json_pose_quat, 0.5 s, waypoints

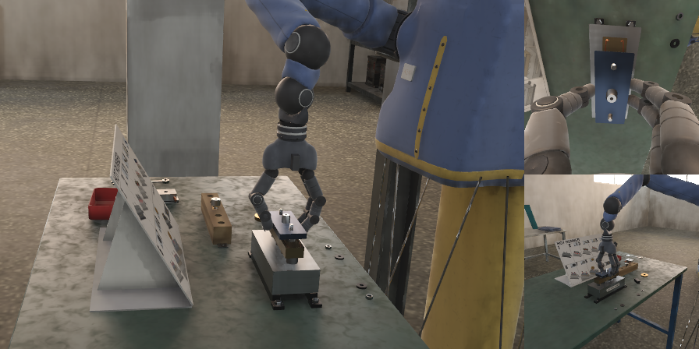R 626 231 133, 0 0 -100, -98 19 0, 53, tips 0 -38 177, 15 38 178, -15 38 178. Base. Camera 1184 1355 604, -39 -88 -29, -92 39 5
{"arm": {"position": [0.626, 0.231, 0.133], "rotation": [0.003, -0.634, 0.773, 0.001], "gripper": 0.053, "thumb": [0.000, -0.038, 0.177], "index": [0.015, 0.038, 0.178], "middle": [-0.015, 0.038, 0.178]}, "base": [0.000, 0.000, 0.000]}

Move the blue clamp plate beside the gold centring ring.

{"arm": {"position": [0.628, 0.230, 0.145], "rotation": [0.001, -0.634, 0.773, 0.002], "gripper": 0.035, "thumb": [0.000, -0.006, 0.166], "index": [0.015, 0.012, 0.171], "middle": [-0.015, 0.012, 0.171]}}
